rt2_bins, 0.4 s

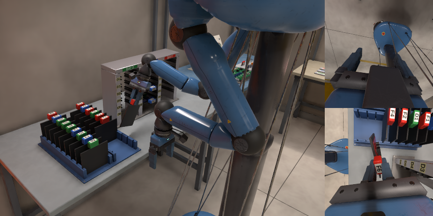R 503 25 194, 8 38 -92, 96 21 17, 20. L 151 216 124, 0 0 -100, 0 -100 0, 94. Base. Camera -376 886 792, 56 -70 -45, -76 -64 5

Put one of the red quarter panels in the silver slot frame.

0 139 59 107 172 100 138 255 128 128 128 128 128 128 0 128 128 128
